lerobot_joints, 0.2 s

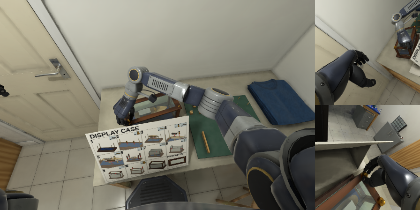R joints 3 59 -72 59 91 -81 -82, 425 84 981, 0 0 -100, -63 77 1, 14, tips 15 32 125, 23 62 125, 7 61 126, -10 40 66, -21 39 60. L joints 94 67 -45 102 99 -94 -28, 378 414 1259, 18 -11 -98, -85 49 -21, 66, tips 15 -6 125, 21 -87 125, 4 -87 125, -12 -88 122, -27 -89 109. Torso joints 728. Base. Head -9 56. Camera 104 -7 1576, 54 -8 -83, -15 -99 0
{"right_j1.pos": 3.0, "right_j2.pos": 58.8, "right_j3.pos": -71.6, "right_j4.pos": 59.0, "right_j5.pos": 91.2, "right_j6.pos": -81.0, "right_j7.pos": -81.6, "right_grip.pos": 15, "right_thumb_x.pos": 15.5, "right_thumb_y.pos": 32.2, "right_thumb_z.pos": 124.9, "right_index_x.pos": 23.4, "right_index_y.pos": 62.1, "right_index_z.pos": 125.2, "right_middle_x.pos": 6.7, "right_middle_y.pos": 60.6, "right_middle_z.pos": 125.7, "right_ring_x.pos": -9.6, "right_ring_y.pos": 39.9, "right_ring_z.pos": 65.7, "right_little_x.pos": -21.1, "right_little_y.pos": 39.3, "right_little_z.pos": 59.6, "left_j1.pos": 94.5, "left_j2.pos": 67.2, "left_j3.pos": -44.9, "left_j4.pos": 101.6, "left_j5.pos": 99.2, "left_j6.pos": -94.2, "left_j7.pos": -27.5, "left_grip.pos": 69, "left_thumb_x.pos": 15.2, "left_thumb_y.pos": -6.4, "left_thumb_z.pos": 124.8, "left_index_x.pos": 21.5, "left_index_y.pos": -87.2, "left_index_z.pos": 125.4, "left_middle_x.pos": 4.1, "left_middle_y.pos": -87.4, "left_middle_z.pos": 125.4, "left_ring_x.pos": -12.4, "left_ring_y.pos": -87.7, "left_ring_z.pos": 121.6, "left_little_x.pos": -27.1, "left_little_y.pos": -88.7, "left_little_z.pos": 109.3, "t1.pos": 727.8, "forward.pos": 0.0, "left.pos": 0.0, "turn_left.pos": 0.0, "pan.pos": -8.5, "tilt.pos": 56.5}

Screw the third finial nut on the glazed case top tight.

{"right_j1.pos": 6.8, "right_j2.pos": 56.2, "right_j3.pos": -72.9, "right_j4.pos": 64.4, "right_j5.pos": 87.2, "right_j6.pos": -75.4, "right_j7.pos": -72.1, "right_grip.pos": 0, "right_thumb_x.pos": 15.5, "right_thumb_y.pos": 38.1, "right_thumb_z.pos": 122.3, "right_index_x.pos": 23.5, "right_index_y.pos": 60.8, "right_index_z.pos": 124.2, "right_middle_x.pos": 5.8, "right_middle_y.pos": 58.3, "right_middle_z.pos": 123.8, "right_ring_x.pos": -9.6, "right_ring_y.pos": 40.4, "right_ring_z.pos": 64.7, "right_little_x.pos": -21.1, "right_little_y.pos": 39.3, "right_little_z.pos": 58.1, "left_j1.pos": 94.5, "left_j2.pos": 67.1, "left_j3.pos": -45.0, "left_j4.pos": 101.8, "left_j5.pos": 99.1, "left_j6.pos": -94.2, "left_j7.pos": -27.4, "left_grip.pos": 69, "left_thumb_x.pos": 15.2, "left_thumb_y.pos": -6.4, "left_thumb_z.pos": 124.8, "left_index_x.pos": 21.5, "left_index_y.pos": -87.0, "left_index_z.pos": 125.4, "left_middle_x.pos": 4.1, "left_middle_y.pos": -87.7, "left_middle_z.pos": 125.3, "left_ring_x.pos": -12.1, "left_ring_y.pos": -88.1, "left_ring_z.pos": 121.6, "left_little_x.pos": -27.5, "left_little_y.pos": -89.7, "left_little_z.pos": 109.0, "t1.pos": 728.6, "forward.pos": 0.0, "left.pos": 0.1, "turn_left.pos": 0.0, "pan.pos": -8.5, "tilt.pos": 56.5}
